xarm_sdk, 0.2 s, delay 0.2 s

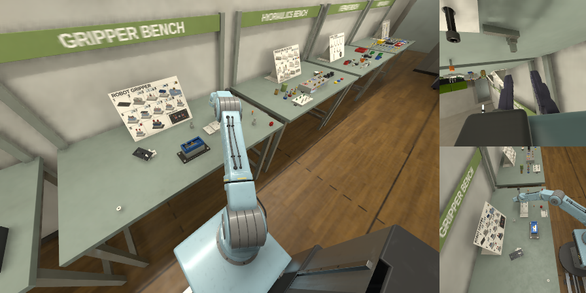R 721 -481 92, 39 -69 -61, 87 50 0, 28. Base. Camera 3 135 663, 54 -42 -73, -62 -78 0
arm.set_servo_cartesian([720.6, -481.4, 91.7, 179.7, 52.2, 119.5])
arm.set_gripper_position(326)
base.move(0.0, 0.0, 0.0)

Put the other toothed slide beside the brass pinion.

arm.set_servo_cartesian([726.6, -494.8, 52.1, 179.2, 51.6, 118.4])
